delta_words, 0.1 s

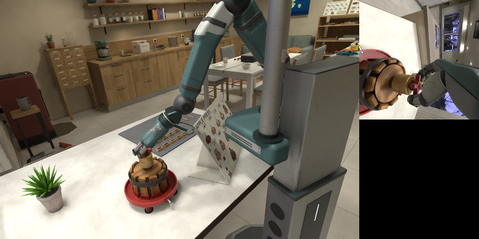R -172 436 693, -48 78 41, -65 0 -76, 49, tips 15 15 124, 24 79 125, 7 79 125. Base. Camera 656, -4 42 91, 100 9 0

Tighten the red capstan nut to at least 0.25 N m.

R right 0 tipaway 0 close 7t500503500i500495500m500496500 B500500500
